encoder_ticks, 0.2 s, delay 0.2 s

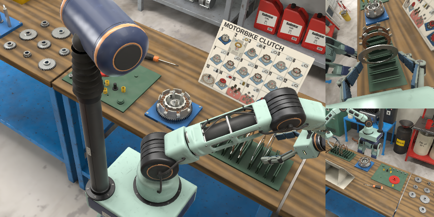R joints 54 54 14 79 20 81 -142, 441 -226 988, 0 70 -71, 100 0 0, 120. Torso joints 431. Base. Camera -551 -352 2113, 59 36 -72, 56 -83 5
2666,2658,2202,2950,2279,2972,427,120,431,0,0,2048

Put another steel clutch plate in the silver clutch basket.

2643,2509,2203,3010,2260,2968,484,110,431,0,0,2048
